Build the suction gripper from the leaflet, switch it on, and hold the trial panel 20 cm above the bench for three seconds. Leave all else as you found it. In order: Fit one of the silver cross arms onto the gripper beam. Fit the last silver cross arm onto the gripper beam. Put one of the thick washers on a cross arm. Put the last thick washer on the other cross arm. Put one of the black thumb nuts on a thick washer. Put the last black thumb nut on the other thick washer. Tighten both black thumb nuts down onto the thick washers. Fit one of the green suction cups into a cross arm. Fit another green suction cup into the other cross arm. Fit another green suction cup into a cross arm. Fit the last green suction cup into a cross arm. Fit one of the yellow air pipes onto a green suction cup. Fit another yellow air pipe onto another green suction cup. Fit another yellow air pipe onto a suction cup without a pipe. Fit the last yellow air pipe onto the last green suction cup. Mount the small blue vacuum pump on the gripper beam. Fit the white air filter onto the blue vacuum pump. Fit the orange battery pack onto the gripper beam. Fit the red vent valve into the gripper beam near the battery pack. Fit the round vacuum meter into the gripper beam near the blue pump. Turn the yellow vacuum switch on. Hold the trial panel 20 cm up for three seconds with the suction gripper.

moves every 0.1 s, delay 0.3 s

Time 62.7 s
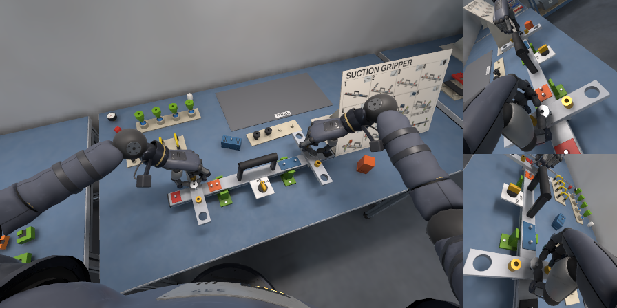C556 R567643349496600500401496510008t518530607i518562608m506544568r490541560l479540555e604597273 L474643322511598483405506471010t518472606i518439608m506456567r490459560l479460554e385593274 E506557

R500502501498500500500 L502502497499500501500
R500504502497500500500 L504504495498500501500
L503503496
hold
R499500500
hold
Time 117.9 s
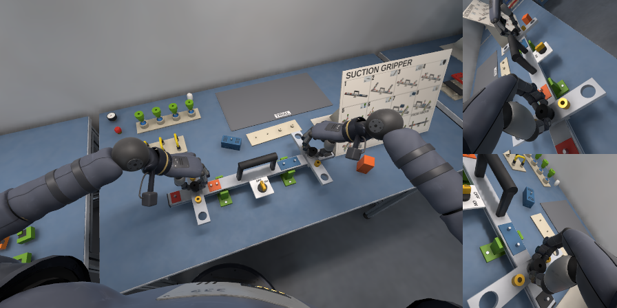C556 R567640348499600500425499566017t515531624i524562625m507566625r490542556l478542551e616594260 L474640319500600501405501470018t516470624i524437626m506438625r490457556l478458551e383592272 E506557

hold
hold
hold
Rt504515495i499495498m499491496 Lt496486496i498508498m500505498
R500499500t500499500i500499500m500499500 L500499500t500501500i500501500m500501500
R499498500t500499500i500501500m500501500 L500498500t500502500i500499500m500499500
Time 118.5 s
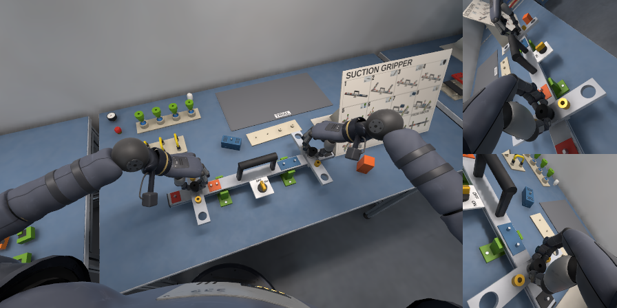C556 R567640348499600500424499565017t516531624i524562625m507565625r490542556l478542551e616594260 L474640319500600501405501470018t516470624i524437625m506438625r490457556l478458551e383592272 E506557

R500496500t501498500i500503500m500503500 L500497500t499502500i500498500m500497500
R501489500t501498500i500504500m500504500 L500490500t499503500i500497500m500496500
R499480501t500492500i500508500m500508500r500499502l500499501 L499482502t499507500i500492500m500490500r500501502l500501501
R490477506500502500500t499491500i500508500m500506500r501497503l500498504 L499478509500498500500t499508500i499492500m500490500r500503503l501502505
R478478512500504500500t499494500m500503500r500498506l500499503 L500478519500496500500t500505500m500494500r500502506l500501503
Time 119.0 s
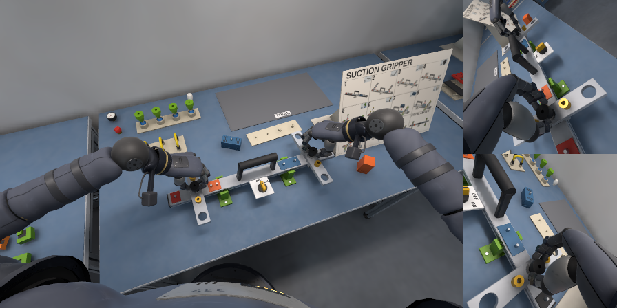C557 R567639348499600500425499566023t516528624i524565625m507568625r490542556l478542551e616594260 L474639319500600501405500470024t516474624i525434626m506436626r490457556l478458551e383592272 E506557

R462484518500506500500r500499504l501499506 L499483534500491500500t500501500r500501504l501501505
R451490522500508500500r500500503 L498489546500487500500l501501504
R448496523500508500500r500500502l501499504 L496495550500487500500r500500502
R453500522500508500500r500500502 L495499546500488500500r500500502l500500502
R464501517500505500500r500500502 L496502535500492500500r500500502l500500502
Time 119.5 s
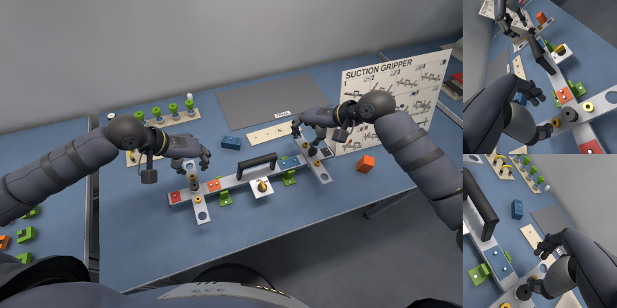C556 R555629354499600500429499571039t515520624i524573625m507574625r490540562l478540557e612593268 L474629330500600501408500461040t515480624i524426626m506426626r490460561l479460556e384590277 E506557

R475501511500503500500r500500502 L499502522500496500500r500500502
R488500505 L500501510r500500502
R497500501501500500500 L501500503r500500502
hold
hold
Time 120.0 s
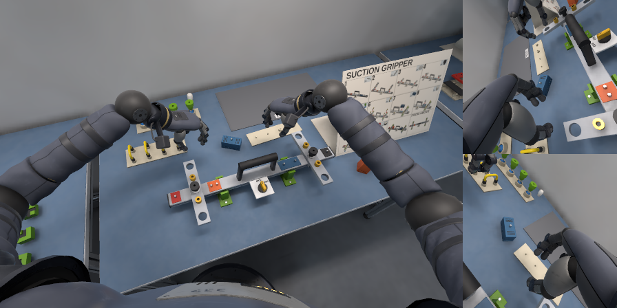C557 R536629363499600499437500577039t515520624i524573625m507574625r490540565l479539560e597597281 L473629349500600500415500448039t515480624i524426626m506426626r490460565l479461560e392592285 E506557

hold
Rr500500501
hold
L500500500
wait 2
B504500500
B517500501
B532500502
